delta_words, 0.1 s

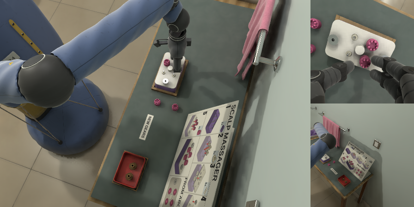R 33 998 582, 0 100 0, 1 0 100, 31, tips 0 -27 176, 15 26 178, -15 26 178. Camera 1114, -5 93 37, 100 5 0

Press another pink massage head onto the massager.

R left 5 up 2 near 9 open 2t500499500i500501500m500501500
